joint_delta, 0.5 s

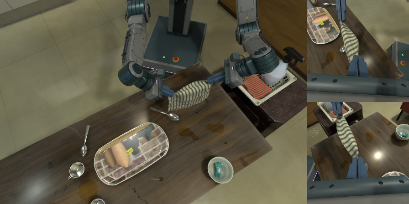R joints 59 -17 39 37 -97 -85, 728 115 717, -18 69 -70, 97 26 0, 2. L joints 33 23 90 69 -106 -60, 635 264 737, 12 -69 -71, -99 -17 0, 2. Torso joints 514. Camera 1104 171 1418, -41 -15 -90, -28 96 -3

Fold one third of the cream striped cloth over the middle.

R499500502500499501498 L500500500500500500501
